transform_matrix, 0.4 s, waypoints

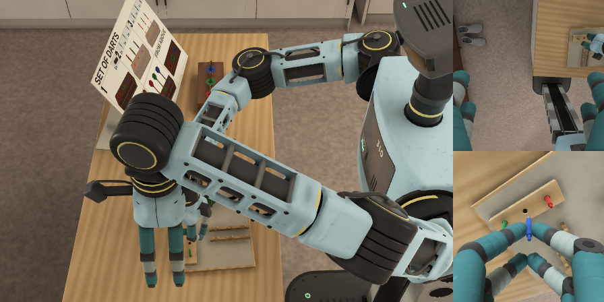R 490 1 86, -7 4 -100, -47 -88 0, 2, tips 19 -9 131, 19 10 131, -19 5 131, -19 -8 130. L 502 270 525, 0 0 -100, 0 -100 0, 112, tips 19 66 131, 19 -66 131, -19 -66 131, -19 66 131. Base. Camera 423 666 1194, -1 -63 -78, -100 3 -1
right matrix: 0.880 -0.470 -0.075 0.490 -0.468 -0.883 0.041 0.001 -0.085 -0.001 -0.996 0.086; gripper: 0.002; thumb: 0.019 -0.009 0.131; index: 0.019 0.010 0.131; middle: -0.019 0.005 0.131; ring: -0.019 -0.008 0.130
left matrix: 1.000 0.000 -0.002 0.502 0.000 -1.000 -0.002 0.270 -0.002 0.002 -1.000 0.525; gripper: 0.112; thumb: 0.019 0.066 0.131; index: 0.019 -0.066 0.131; middle: -0.019 -0.066 0.131; ring: -0.019 0.066 0.131
base: 0.000 0.000 0.000

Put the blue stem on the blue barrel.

right matrix: 0.990 -0.108 -0.087 0.474 -0.107 -0.994 0.009 -0.152 -0.087 0.000 -0.996 0.128; gripper: 0.000; thumb: 0.019 -0.006 0.130; index: 0.019 0.006 0.130; middle: -0.019 0.003 0.129; ring: -0.019 -0.005 0.129
left matrix: 1.000 0.000 -0.002 0.502 0.000 -1.000 -0.001 0.269 -0.002 0.001 -1.000 0.525
